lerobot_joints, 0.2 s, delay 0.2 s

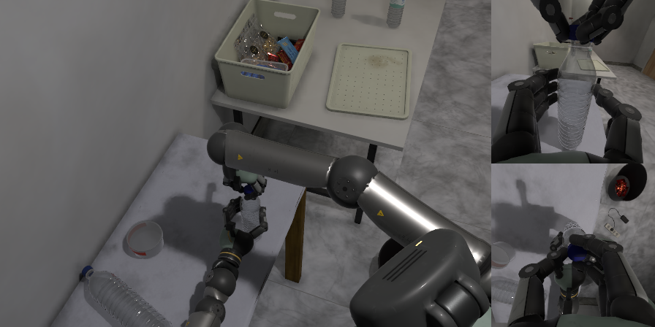R joints 109 -23 -139 36 -72 48 -90, 666 34 228, 9 -12 -99, -53 -85 6, 23, tips 0 -15 144, 23 3 142, 0 26 148, -23 4 142. L joints 26 36 -55 96 9 1 131, 660 36 146, 76 -64 0, -64 -76 0, 51, tips 0 38 145, 23 -26 146, 0 -30 146, -23 -30 147. Torso joints 709. Camera -94 285 1296, 61 -20 -77, -38 -92 -6
{"right_j1.pos": 109.1, "right_j2.pos": -23.0, "right_j3.pos": -139.5, "right_j4.pos": 35.6, "right_j5.pos": -72.4, "right_j6.pos": 47.7, "right_j7.pos": -90.0, "right_grip.pos": 18, "right_thumb_x.pos": 0.0, "right_thumb_y.pos": -15.3, "right_thumb_z.pos": 143.5, "right_index_x.pos": 23.0, "right_index_y.pos": 3.5, "right_index_z.pos": 141.6, "right_middle_x.pos": 0.0, "right_middle_y.pos": 25.6, "right_middle_z.pos": 147.5, "right_ring_x.pos": -23.0, "right_ring_y.pos": 3.7, "right_ring_z.pos": 141.6, "left_j1.pos": 25.5, "left_j2.pos": 36.2, "left_j3.pos": -55.0, "left_j4.pos": 96.1, "left_j5.pos": 9.0, "left_j6.pos": 0.8, "left_j7.pos": 131.5, "left_grip.pos": 40, "left_thumb_x.pos": 0.0, "left_thumb_y.pos": 38.3, "left_thumb_z.pos": 144.6, "left_index_x.pos": 23.0, "left_index_y.pos": -26.3, "left_index_z.pos": 146.3, "left_middle_x.pos": 0.0, "left_middle_y.pos": -30.0, "left_middle_z.pos": 146.4, "left_ring_x.pos": -23.0, "left_ring_y.pos": -29.9, "left_ring_z.pos": 146.6, "t1.pos": 709.1}

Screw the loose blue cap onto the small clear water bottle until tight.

{"right_j1.pos": 111.1, "right_j2.pos": -20.7, "right_j3.pos": -137.5, "right_j4.pos": 40.6, "right_j5.pos": -70.8, "right_j6.pos": 46.9, "right_j7.pos": -87.5, "right_grip.pos": 7, "right_thumb_x.pos": 0.0, "right_thumb_y.pos": 4.3, "right_thumb_z.pos": 134.6, "right_index_x.pos": 23.0, "right_index_y.pos": 3.0, "right_index_z.pos": 141.4, "right_middle_x.pos": 0.0, "right_middle_y.pos": -3.5, "right_middle_z.pos": 137.5, "right_ring_x.pos": -23.0, "right_ring_y.pos": 3.3, "right_ring_z.pos": 141.5, "left_j1.pos": 24.8, "left_j2.pos": 37.1, "left_j3.pos": -54.7, "left_j4.pos": 98.5, "left_j5.pos": 9.3, "left_j6.pos": -0.5, "left_j7.pos": 131.4, "left_grip.pos": 28, "left_thumb_x.pos": 0.0, "left_thumb_y.pos": 20.0, "left_thumb_z.pos": 141.1, "left_index_x.pos": 23.0, "left_index_y.pos": -19.8, "left_index_z.pos": 144.0, "left_middle_x.pos": 0.0, "left_middle_y.pos": -18.7, "left_middle_z.pos": 144.5, "left_ring_x.pos": -23.0, "left_ring_y.pos": -19.9, "left_ring_z.pos": 143.8, "t1.pos": 709.2}
